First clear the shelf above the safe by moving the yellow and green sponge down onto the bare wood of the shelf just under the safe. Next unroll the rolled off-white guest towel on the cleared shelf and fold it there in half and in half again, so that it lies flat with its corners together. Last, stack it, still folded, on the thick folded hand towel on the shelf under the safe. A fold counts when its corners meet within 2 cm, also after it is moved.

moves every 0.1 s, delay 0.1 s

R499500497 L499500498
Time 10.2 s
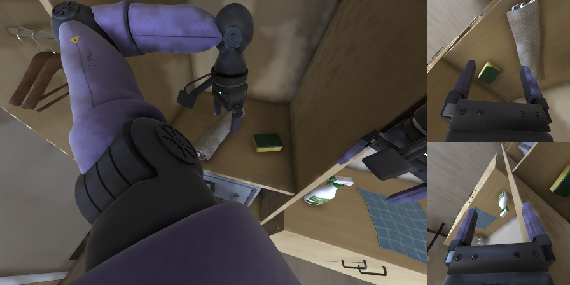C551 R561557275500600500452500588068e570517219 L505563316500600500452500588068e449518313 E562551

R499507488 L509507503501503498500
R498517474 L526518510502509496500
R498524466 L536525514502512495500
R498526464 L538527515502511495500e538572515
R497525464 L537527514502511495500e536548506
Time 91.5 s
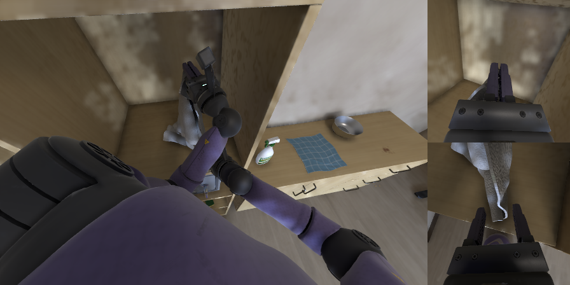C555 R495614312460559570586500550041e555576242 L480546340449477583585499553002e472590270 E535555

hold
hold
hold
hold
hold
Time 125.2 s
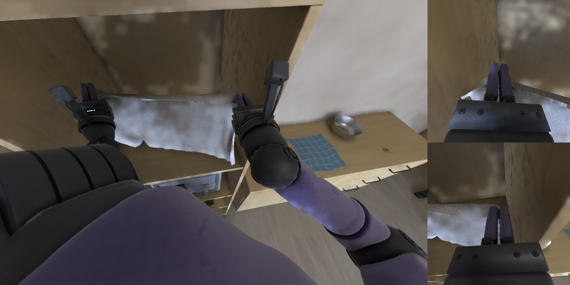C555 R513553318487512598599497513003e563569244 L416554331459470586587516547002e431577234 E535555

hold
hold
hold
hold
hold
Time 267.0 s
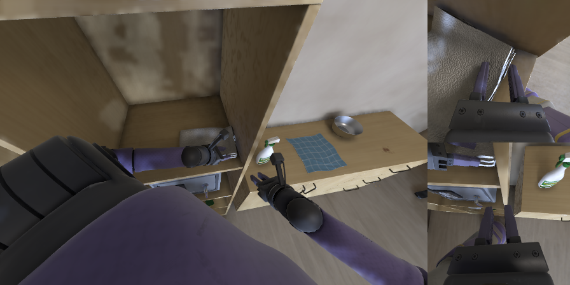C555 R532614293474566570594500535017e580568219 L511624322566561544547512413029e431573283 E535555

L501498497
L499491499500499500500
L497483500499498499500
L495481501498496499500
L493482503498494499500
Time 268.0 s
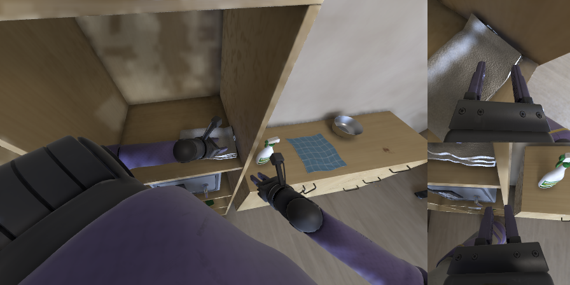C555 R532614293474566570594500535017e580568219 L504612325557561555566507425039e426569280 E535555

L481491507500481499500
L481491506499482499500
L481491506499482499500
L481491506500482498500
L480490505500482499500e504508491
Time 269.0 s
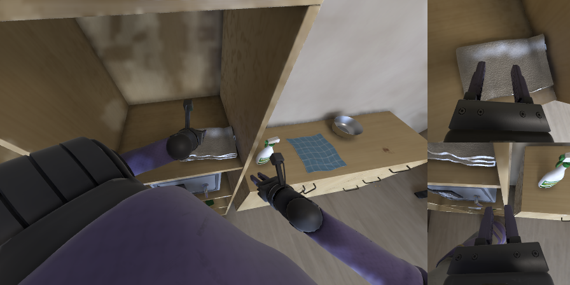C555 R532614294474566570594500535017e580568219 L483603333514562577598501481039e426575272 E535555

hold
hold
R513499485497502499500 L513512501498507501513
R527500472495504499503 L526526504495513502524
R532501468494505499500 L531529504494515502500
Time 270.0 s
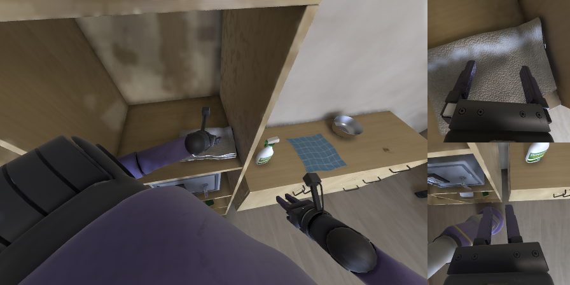C555 R550614276484575564597500524020e587556201 L494618338521570568595501469067e435579278 E535555

R517500481 L501517499
R505500493499501500500 L501515500
L500509500
hold
hold
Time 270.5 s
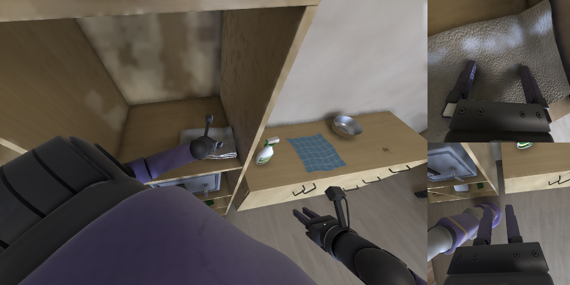C555 R560614267489579561598500518020e588551195 L497627339523571567594501466067e439582277 E535555

hold
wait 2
R498500500
hold
R498500500
hold
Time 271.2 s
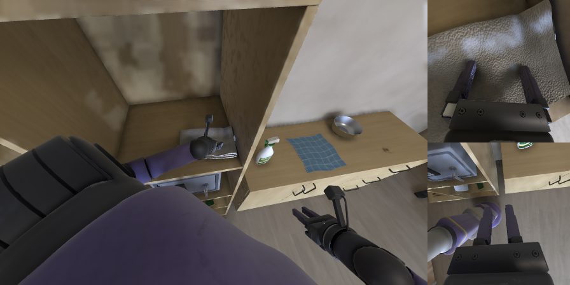C555 R560615268489579560598500518020e588551195 L497627339523571567594501466067e440582277 E535555

hold
R499499499 L492501501500495500500
L485501503500491500500
L482501503499489500500
L481501503499488500500
L481501504500487500500
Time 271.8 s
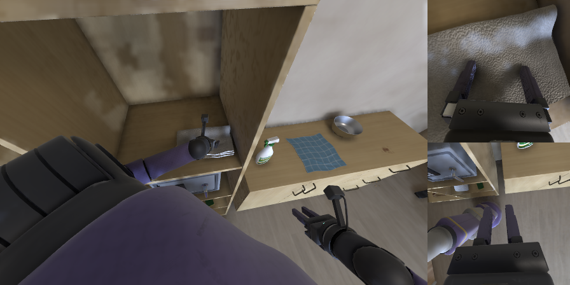C555 R560615268488579560598500518020e587551195 L492627340517571569597500476067e439582276 E535555

L482501505500485500500
L484501507500483500500
L485501507500482500500
L485501508500481501500
L485501508500481501500
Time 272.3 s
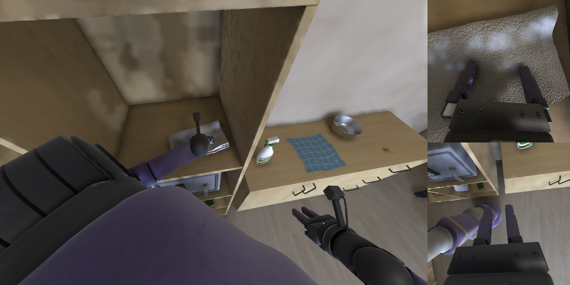C555 R560615268489579560598500518020e587551195 L484627344497571571600499505067e443585274 E535555

L485501508500481500500
L486501507499482500500
L490501504499489500500
hold
hold
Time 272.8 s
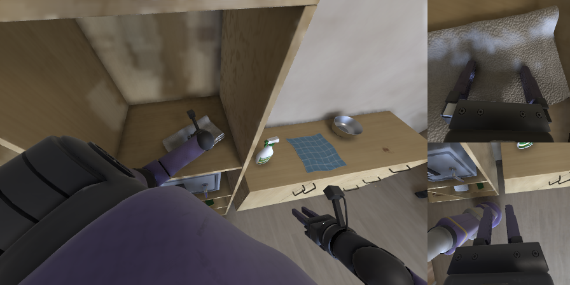C555 R559615268489579560598500518020e587551195 L479627347476571566594500534067e450587276 E535555

hold
L497492500
L497483500500500501500e501500501
L497481499501501501500
L499482498501503501500
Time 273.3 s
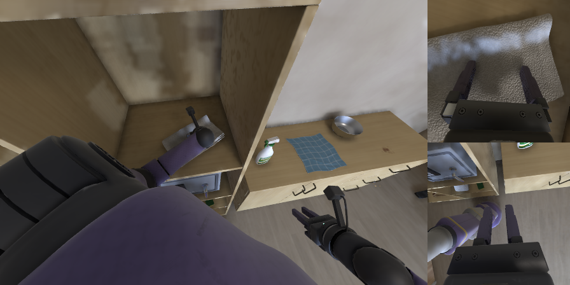C555 R560615267489579560598500518020e588551194 L478623347476571566594500534067e450587276 E535555

L500485497501507502500
L502488496501510502495
L503491495502513502500
L503494495502516502493
L502494495502517503500
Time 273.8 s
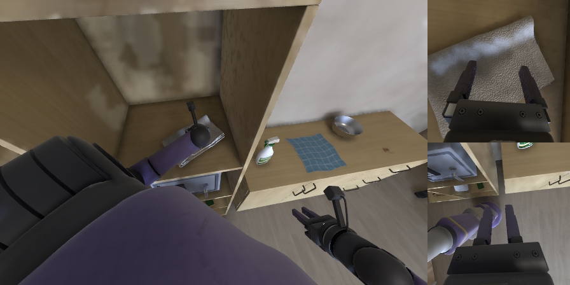C555 R560615267489579560598500518020e587551194 L480616346486568572599503516061e444585275 E535555

L503494494502517503497
L504495494502517502500
L504495493502517502497
L504495493502517503500
L504495493502517503500
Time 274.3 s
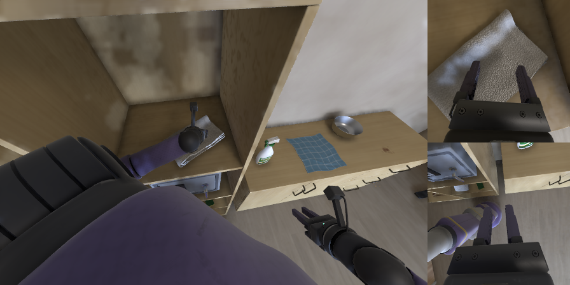C555 R560615267489579560598500518020e588551195 L482614343505565575599508487054e433579275 E535555

L504494493502517503500e486487503
L503494493501517503495
L504495493501517502500
L504495493502516502497
L503495492502516503500
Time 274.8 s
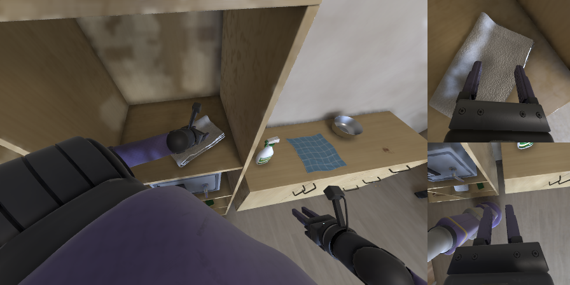C555 R560615267489579560598500518020e588551195 L485611339528564572587515453047e425570277 E535555

L503494492502517503497
L504494492502517502500
L504495493502516502500
L502497495501510502500
hold
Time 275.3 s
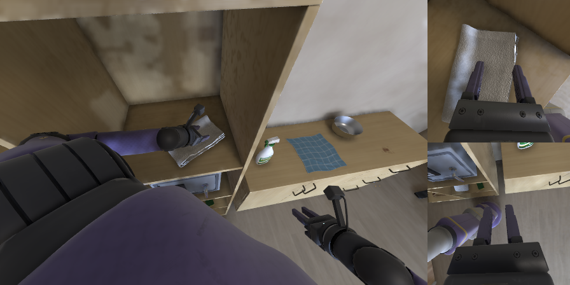C555 R560615267489579560598500518020e588551195 L487608336545563563568521430043e419559282 E535555

hold
L499499498
hold
L498500500500496499503
L497501502499488498500
L497502504499483497505e510526489
L497503504499482497500e513528488
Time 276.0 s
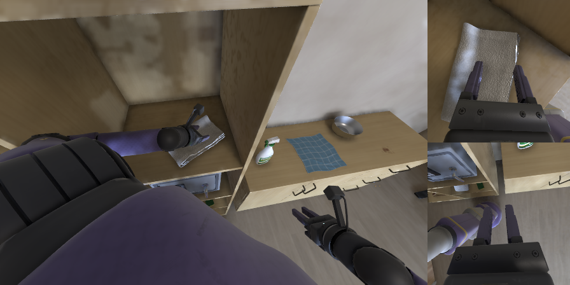C555 R560615267489579560598500518020e588551194 L487608337541563566573520435046e420561281 E535555

L497502504499482498500
L496502504499482498500
L496503504499482497504
L496503503499481497500
L496503503499481497503
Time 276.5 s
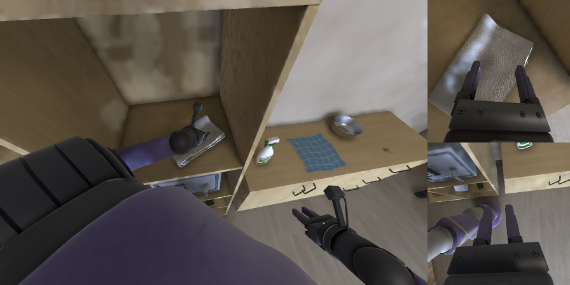C555 R560614267489579560598500518020e588551195 L485610340520563575592514464052e427574276 E535555

L496502503499482497500
L496502503499482497500
L496503503499482498500
L495503503499482498504
L496503503499482497500e524512499
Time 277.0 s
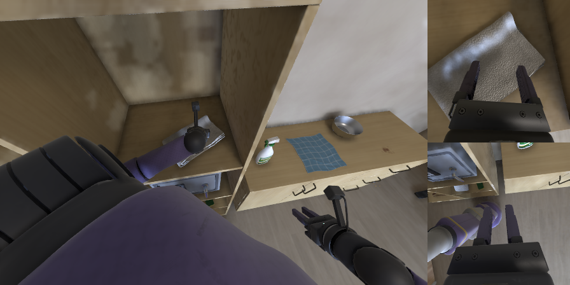C555 R560614267489579560598500518020e588551195 L483612342496565576600508498055e438582274 E535555

L496503503499482497503e525510500
L496503502499482497500
L496503502499482497500
L496502502499482498500
L496503502499483498504
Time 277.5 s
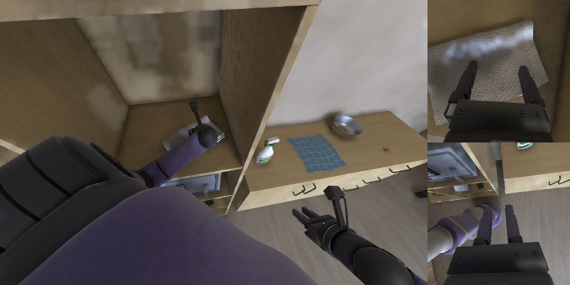C555 R560615267489579560598500518020e587551195 L481614344474567569594503533062e451587275 E535555

L496504502499483497500
L496506501499485497500
L497508501499488498500
L497511501499491499500
L498515500500494499500
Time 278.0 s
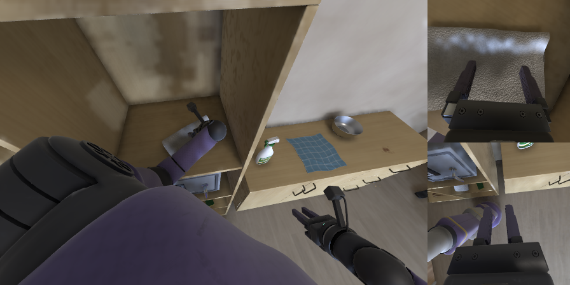C555 R559614267489579560598500518020e587551194 L480618346458570557581500559066e461588278 E535555

L498517499500497500500
L499518499500498500500
L499514500
L499506500
hold
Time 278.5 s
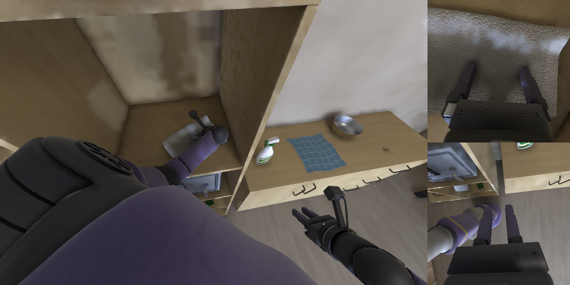C555 R559614267489579560598500518020e587551194 L479626346454571554576500565066e464588278 E535555

hold
hold
L494501497499508500500
L489502494499516499500
L488502493499518499500
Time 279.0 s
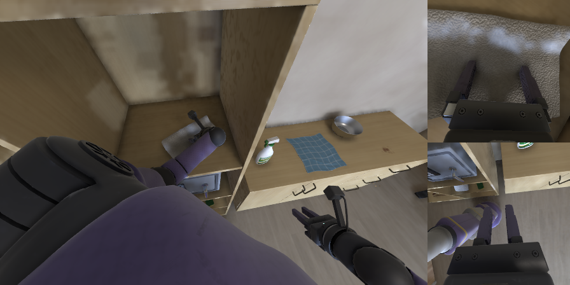C555 R559615267488579560598500518020e587551195 L478627346459571557581500558066e462588277 E535555

L488501493500518500500
L489501493500519500500
L491501493499519500500
L493501493499519500500
L494502492500519500500
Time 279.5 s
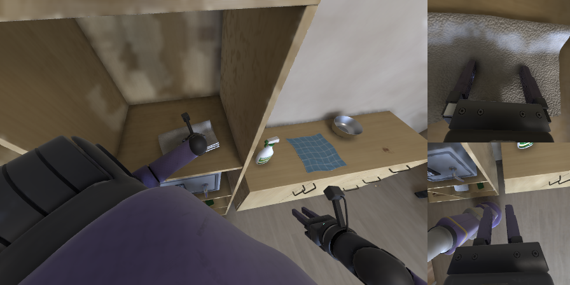C555 R559615267488579560598500518020e587551195 L474627343481571568596500527066e445586272 E535555

L495501491500519500500e475489494
L494501490499519500500
L494501490499519500500
L495501490499518500500
L496501493500512500500
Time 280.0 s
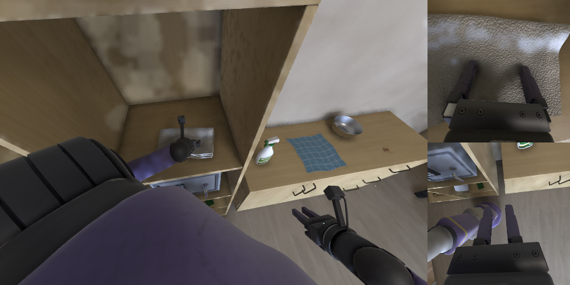C555 R560614267488579560598500518020e588551195 L472627338506571570600500492066e430579269 E535555

L497499496500506500500
L498493497499502500500
L500485498499499500500
L501481498499498501500
L505480498497498502488
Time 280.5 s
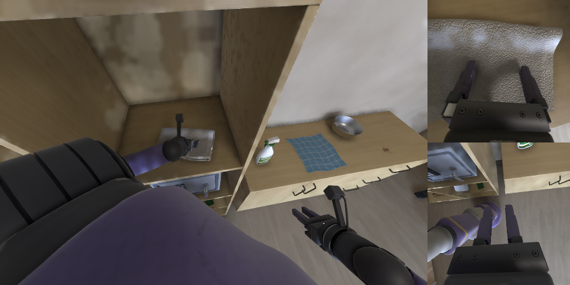C555 R560614267489579560598500518020e588551195 L472623337511571569599500485066e425574270 E535555

L516481496493497504500
L526483493489497506479
L532484491486497508500e535516524
L532485490485498508500
L519490493491499505500
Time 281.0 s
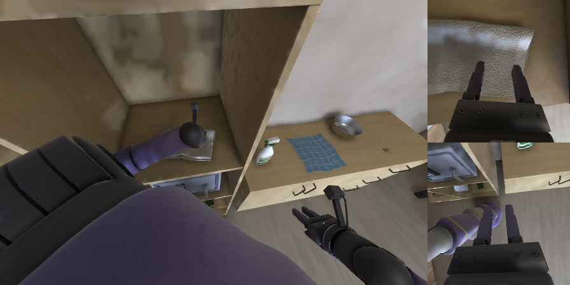C555 R560614268489579560598500518020e588551195 L484613334499584555599508490041e434577279 E535555

L505497496
hold
hold
L497499500
hold
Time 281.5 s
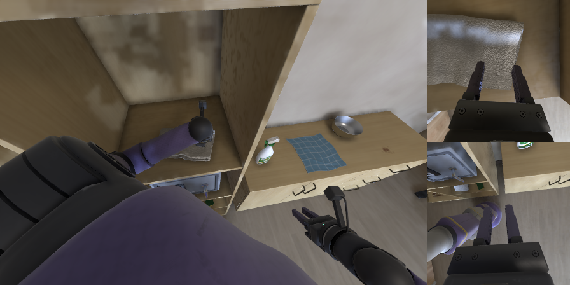C555 R559614267489579560598500518020e587551194 L487612333496586551599510490041e439579283 E535555

L503505501499500501500
L509514502498500503500
L511519502498499503500
L509520501499499503500
L505518500499500502500
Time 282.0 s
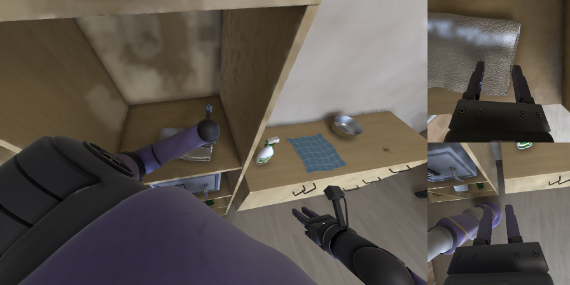C555 R560614267489579560598500518020e587551194 L491619334492587548599514491041e444581284 E535555

L502516499
L499515499
L498515499
L499511499
hold
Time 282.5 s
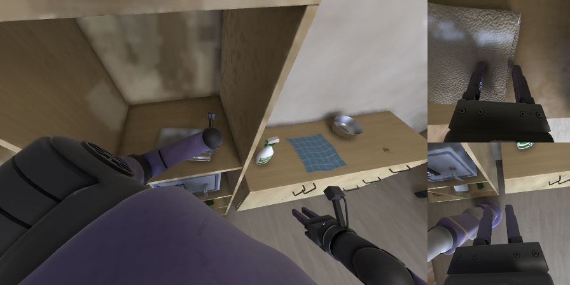C555 R560614267489579560598500518020e588551194 L492628335491588547598515490041e448582283 E535555

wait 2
L499500499
L499501499
L499502499
L500502499500500500495
L501502499
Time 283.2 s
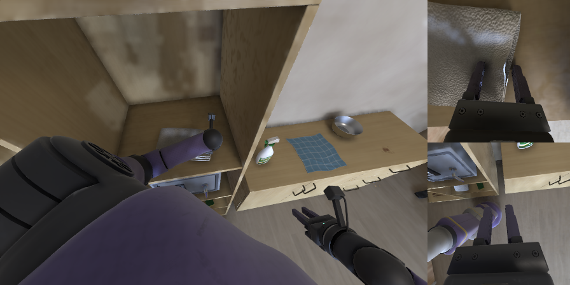C555 R560614267489579560598500518020e588551195 L492629335491587548598515490042e448583283 E535555

L502501499500500500489
L502501498
L502502498500500499490
L503502499500500499490
L503502498500500499494
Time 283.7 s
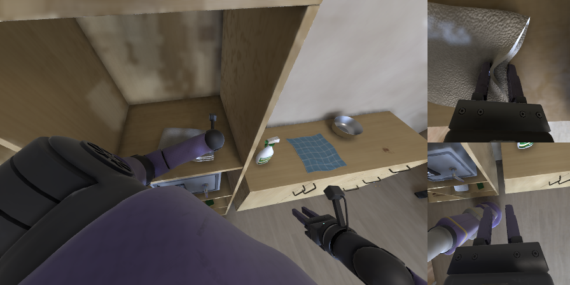C555 R560614267489579560598500518020e588551195 L493629335490587548598516491025e450583283 E535555

L503502498
L503503499499500499492
L503502499
L503502498500500500492
L502503498
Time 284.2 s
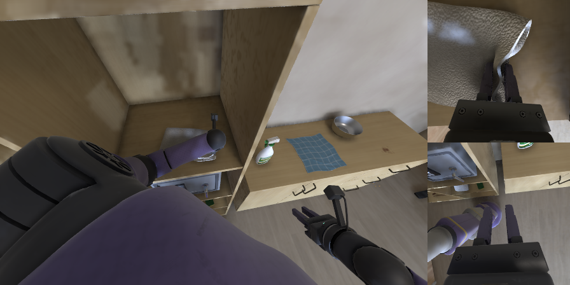C555 R560615268489579560598500518020e588551195 L495629335491587548598516491016e451583284 E535555

L502503499
L501502499
L500501498499501499493
L500501498
L500500499
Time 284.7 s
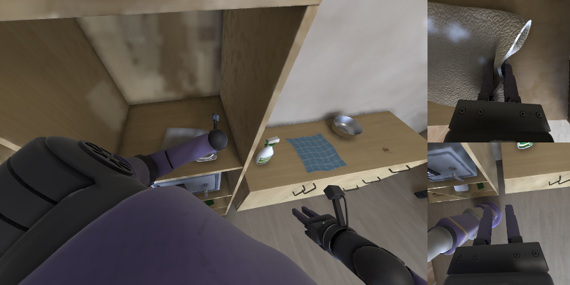C555 R560615268489579560598500518020e588551195 L495629335490587548598516490014e452583284 E535555

hold
L500500498
hold
hold
L498493499
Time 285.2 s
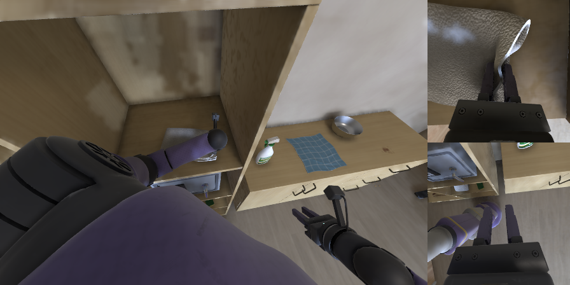C555 R560614267489579560598500518020e588551195 L495628334491587548598516490014e451583283 E535555

L497486498
L496483498
L496482498501500500500e499499501
L496481498
L495481498502500500500
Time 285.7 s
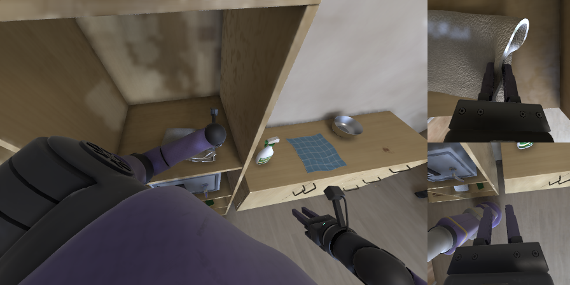C555 R559614267489579560598500518020e587551194 L494620334491587548598515490013e449582284 E535555

L494479498503500500500
L494479498503500499500
L494479498503500499500
L494480497503501500500
L496487498
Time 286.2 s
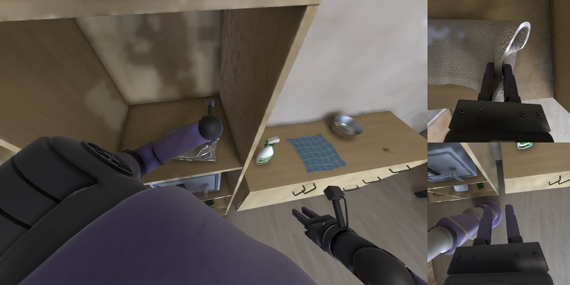C555 R560614267489579560598500518020e588551194 L492609333492585553598515490013e445580285 E535555

L498495499501500500500
L499499499
hold
hold
hold
